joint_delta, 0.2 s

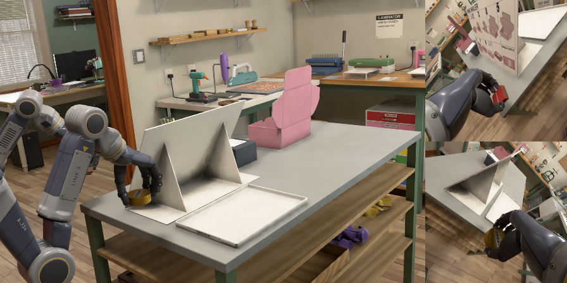R joints 2 27 -4 122 8 -112 -4, 446 -165 995, 0 0 -100, 98 20 0, 50, tips 15 14 124, 22 77 125, 4 79 125, -13 73 122, -27 75 109. L joints 40 39 -50 120 29 -103 19, 454 163 993, 0 0 -100, -98 22 0, 31, tips 15 -24 124, 21 -72 126, 4 -69 125, -12 -65 121, -27 -65 110. Torso joints 590. Base. Camera -6 -1070 1385, 58 77 -27, 78 -62 -9

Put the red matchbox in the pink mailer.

R500500500500501500499485t499518497i498493499m500490497r501498499l500500500 L499500500500500500501485t502484496i500511497m500505498r500499500l500500500 B502544474
